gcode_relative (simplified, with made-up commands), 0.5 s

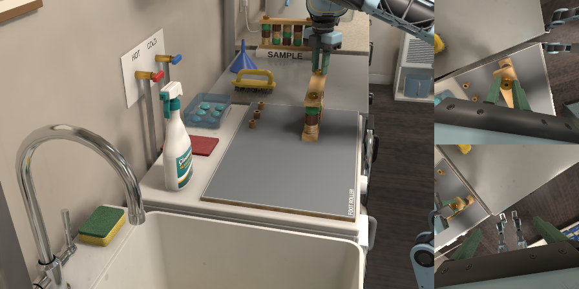R 428 -56 1173, 0 0 -100, 0 -100 0, 110. L 487 151 1007, 0 0 -100, -97 24 0, 24. Base. Camera -92 1441 1509, 53 -69 -48, -80 -59 -3

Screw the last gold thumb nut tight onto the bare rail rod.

T2 G91 G1 X0.4 Y0.1 Z-0.1 A0.1 B0.1 C-63.4 S18.4
